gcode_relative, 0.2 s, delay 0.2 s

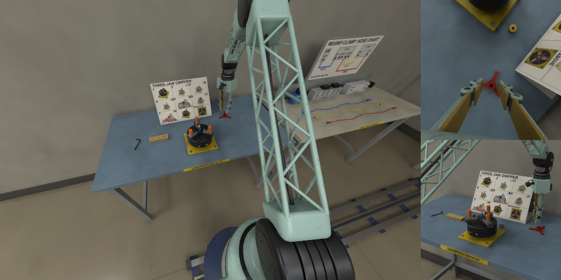R 921 -157 88, -3 1 -100, 85 52 -2, 48. Camera 57 189 745, 65 -17 -74, -26 -97 0

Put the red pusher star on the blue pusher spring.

G91 G1 X1.7 Y-1.9 Z-9.6 A0.3 B-0.2 C-0.3 S47.7
